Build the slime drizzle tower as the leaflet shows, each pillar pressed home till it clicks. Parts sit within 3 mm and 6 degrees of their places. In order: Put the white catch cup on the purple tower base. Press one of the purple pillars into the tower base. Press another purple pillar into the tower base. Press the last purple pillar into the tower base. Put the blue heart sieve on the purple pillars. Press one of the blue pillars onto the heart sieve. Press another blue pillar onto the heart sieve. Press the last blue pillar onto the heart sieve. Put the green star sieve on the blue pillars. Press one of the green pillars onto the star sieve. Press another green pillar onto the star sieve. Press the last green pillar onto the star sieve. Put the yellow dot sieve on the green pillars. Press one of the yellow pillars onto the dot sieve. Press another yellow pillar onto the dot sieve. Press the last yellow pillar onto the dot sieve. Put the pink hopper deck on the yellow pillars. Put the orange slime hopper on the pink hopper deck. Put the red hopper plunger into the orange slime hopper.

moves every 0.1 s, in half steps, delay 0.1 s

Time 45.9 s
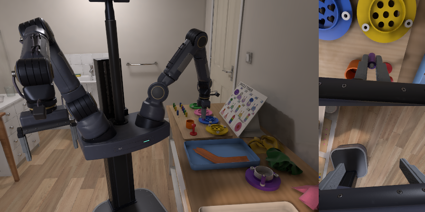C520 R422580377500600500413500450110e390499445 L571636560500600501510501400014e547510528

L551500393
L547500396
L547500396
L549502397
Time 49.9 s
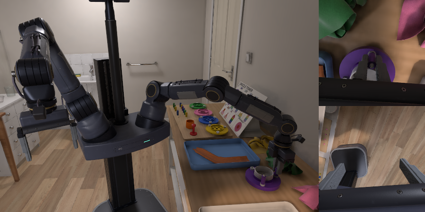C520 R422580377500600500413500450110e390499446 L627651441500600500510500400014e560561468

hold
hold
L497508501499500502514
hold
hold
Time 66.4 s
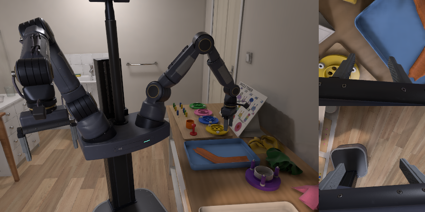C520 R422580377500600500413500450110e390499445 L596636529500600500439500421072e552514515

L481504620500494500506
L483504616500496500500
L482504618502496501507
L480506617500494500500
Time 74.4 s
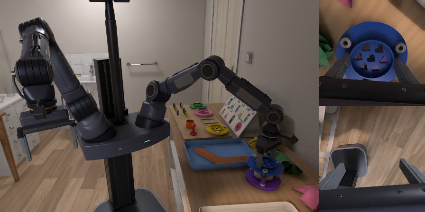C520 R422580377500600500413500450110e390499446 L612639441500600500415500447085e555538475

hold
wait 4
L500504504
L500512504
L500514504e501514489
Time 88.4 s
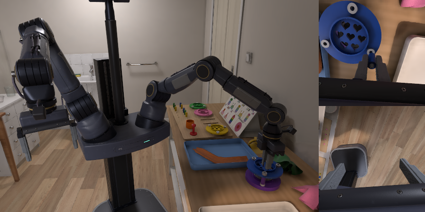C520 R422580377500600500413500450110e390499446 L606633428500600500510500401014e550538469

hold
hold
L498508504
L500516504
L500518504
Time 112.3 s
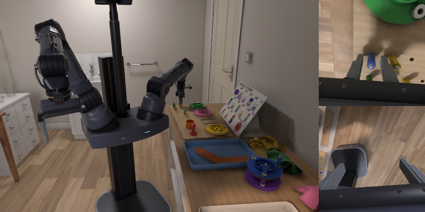C520 R421580402500600500413500450110e390499470 L543655681500600500511500401034e543558613

hold
hold
hold
hold
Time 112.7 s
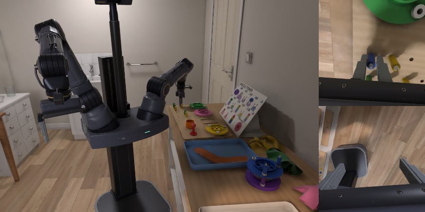C520 R421580402500600500413500450110e390499470 L543655681500600500510500401015e543558613

L498494499
L501468498
L502436496
L504412482
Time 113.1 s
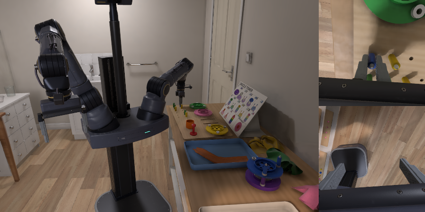C520 R421580402500600500413500450110e390499470 L543651681500600500511500401014e544554611

L507406463
L518430433
L526462408
L532486391
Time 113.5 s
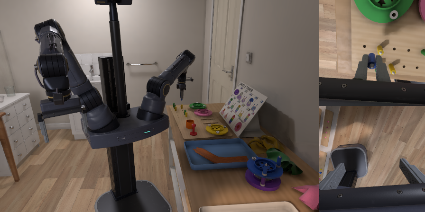C520 R421580402500600500413500450110e390499470 L546635671500600500510500401014e547537600

L530498390e526444426
L530498385e519448425
L529494387
L529492387
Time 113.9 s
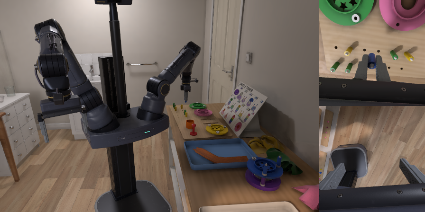C520 R421580402500600500413500450110e390499470 L552634648500600500510500401014e551525584

L531492388
L529492392
L528494393
L531494393
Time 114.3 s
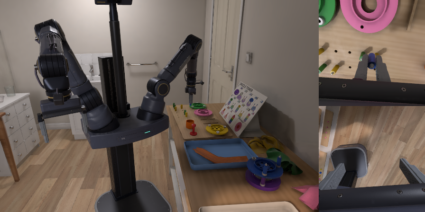C520 R421580402500600500413500450110e390499470 L559632624500600500511500401014e548515571

L532494395
L534494392
L532494391
L530496390
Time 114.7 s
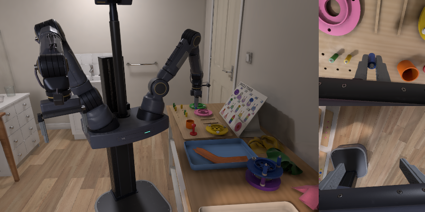C520 R421580402500600500413500450110e390499470 L565631602500600500511500401014e543508561

L529496387
L529496392
L530496394
L531494393
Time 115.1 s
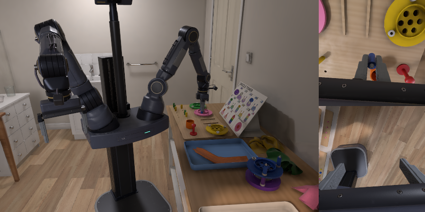C520 R421580402500600500413500450110e390499470 L572631578500600500510500401014e539505553

L530492390
L531492388
L531492393
L531496393e510506445
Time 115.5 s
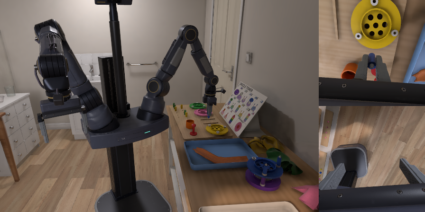C520 R421580402500600500413500450110e390499470 L579629555500600501510501401014e539504545

L532500391
L532502391
L531500393
L530496394
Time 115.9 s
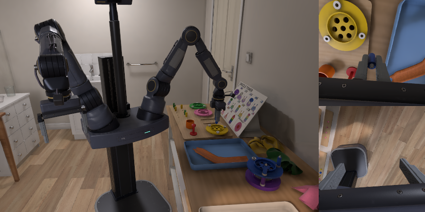C520 R421580402500600500413500450110e390499470 L585630532500600501510501401014e541507532

L532494391
L530492390
L531492388
L532492391
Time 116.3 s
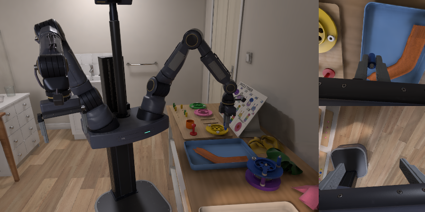C520 R421580402500600500413500450110e390499470 L592628508500600500510500401014e542511519

L532492395
L528494393
L526498393
L528500393
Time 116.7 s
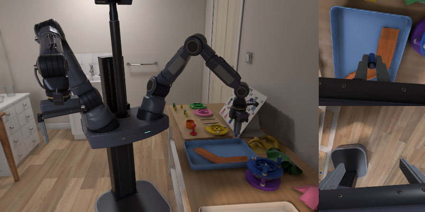C520 R421580402500600500413500450110e389499470 L598627485500600500510501401014e544519507

L533500393
L534500396
L531504397
L520520427
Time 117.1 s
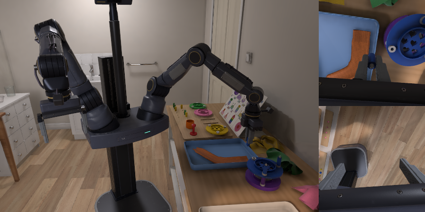C520 R421580402500600500413500450110e389499470 L605628463500600501510501401014e547532495

L511534461
L504526487
L501508498
hold
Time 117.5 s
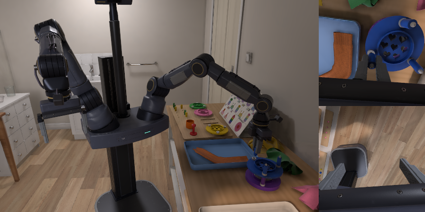C520 R421580402500600500413500450110e389499470 L607633454500600500511500401014e548538492

hold
L495506502
L491514505
L491518505
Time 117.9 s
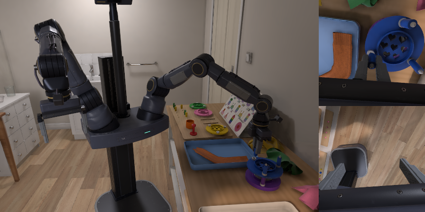C520 R421580402500600500413500450110e389499470 L607634455500600500510500401014e548538492

L496514503
L498514504
L498514504
L498508504
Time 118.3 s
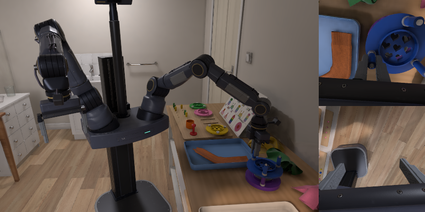C520 R421580402500600500413500450110e389499470 L606637455500600500510500401014e549539491

hold
hold
L498506504502500501514
hold
hold
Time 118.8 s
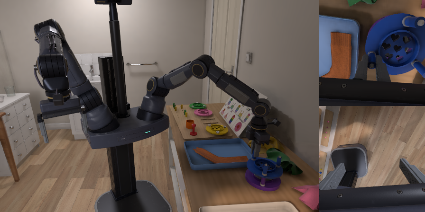C520 R421580402500600500413500450110e389499470 L606638455500600500510500401023e549540491

hold
L497480501
L497448501
L497420510
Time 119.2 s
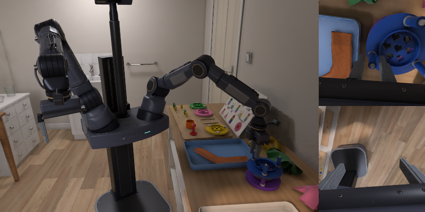C520 R421580402500600500413500450110e389499470 L606634455500600500510500401028e548537492

L496408531
L491424563500498500505e477434538
L487460594500494500500e480436546
L482494614500494500509e488446552
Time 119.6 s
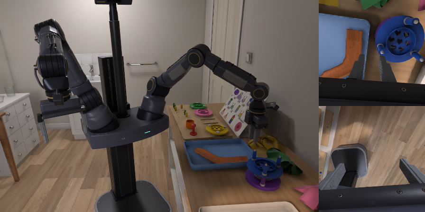C520 R421580402500600500413500450110e389498470 L604620466500600500512500401028e543524500

L482508623500494500500
L483510619500494500512
L485512620500494500500
L486510614502494501505
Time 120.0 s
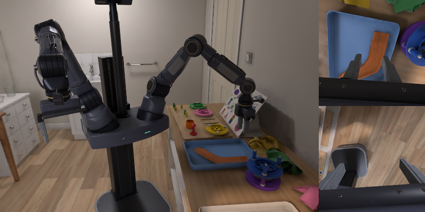C520 R421580402500600500413500450110e389499470 L601622491501600500516499401041e543515512

L487508616502494501500
L487506616500494500503
L485510615500494500500
L485512615500494500504
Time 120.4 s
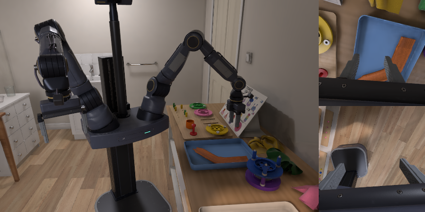C520 R421580402500600500413500450110e389499470 L599624515500600500521500402049e543510524

L486510618502494501500
L485510620502494501504
L484516622500492500500
L485516615500494500504
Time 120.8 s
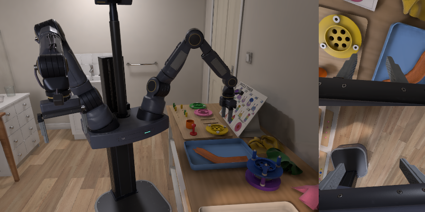C520 R421580402500600500413500450110e390499470 L596627541500600500525500403057e545509536

L483510615500494500500
L481508615500494500504
L481510620500494500500
L484512617502494501504
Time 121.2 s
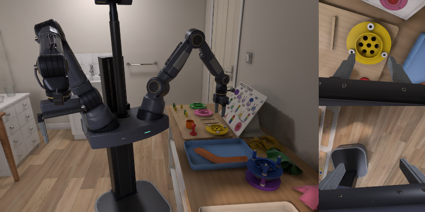C520 R421580402500600500413500450110e390499470 L593630565500600499529500404065e548510545

L485514620502494501500
L485514615500494500504
L486512618501494498500
L486512618501494498504
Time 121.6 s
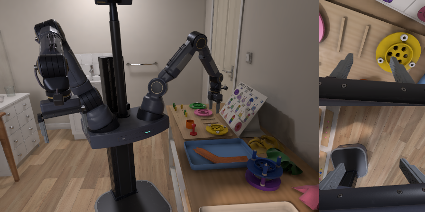C520 R421580402500600500413500450110e390499470 L590633590500600500534500406073e553515555

L484512617500494500500
L483510616500494500504
L483510619500494500500e525544553
L485510615501494498504
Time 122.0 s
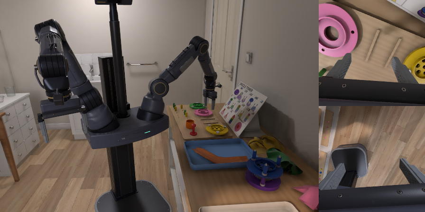C520 R421580402500600500413500450110e390499470 L587635614500600500538500407081e558523566

L486510618501494498500
L486510618500494500504
L486512618500494500500
L483514619503492499504
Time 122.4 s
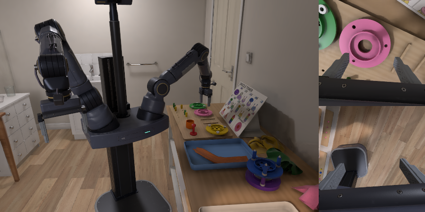C520 R421580402500600500413500450110e390499470 L585638639500600499542499409089e561535580

L481514620503492499500
L482514614501494498504
L482512614500494500500
L484512604500494500503
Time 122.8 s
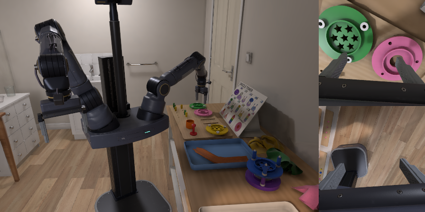C520 R421580402500600500413500450110e390499470 L581641664499600500546500411097e558550597

L488514583501496498500
L493512555
L497506525
hold
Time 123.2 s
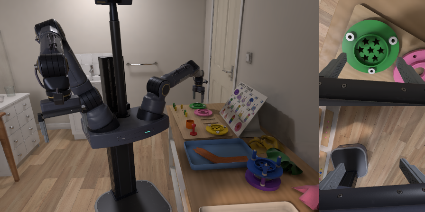C520 R421580402500600500413500450110e390499470 L580644676500600499548500412100e552562607

L500498500
hold
hold
L498522499
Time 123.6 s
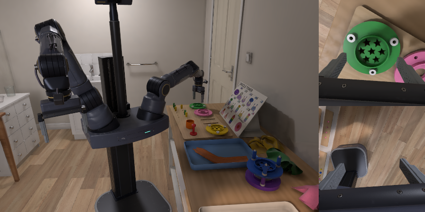C520 R421580402500600500413500450110e390499470 L580644676500600500548500412100e552562607

L497544501
L497554501
L498546499
L498526499
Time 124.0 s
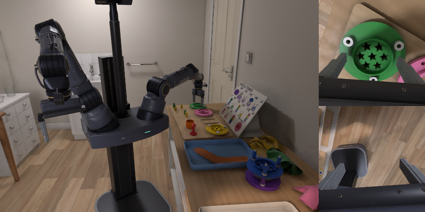C520 R421580402500600500413500450110e390499470 L579654676500600500548500412100e552568608

hold
L500500500500500500460
L499500497500500500460
L499500497500500500460
